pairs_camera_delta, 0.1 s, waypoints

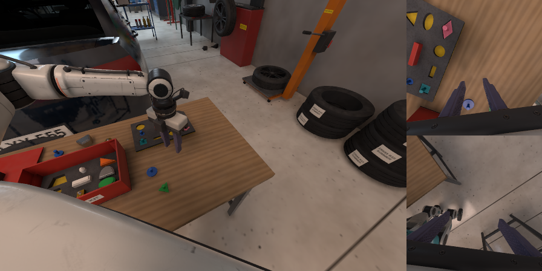R 442 73 184, 0 65 76, 96 22 -19, 128. L -120 43 547, -3 68 73, 86 39 -32, 46. Base. Head 17 49. Camera 520, 0 -65 -76

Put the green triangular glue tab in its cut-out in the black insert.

R: position x=+0 y=+0 z=+0 | L: position x=-9 y=+41 z=-34 rotation rx=-1.5 ry=+1.3 rz=+2.2 | base forward=+0 left=+0 turn_left=+0.0 | head pan=-0.1 tilt=+0.0
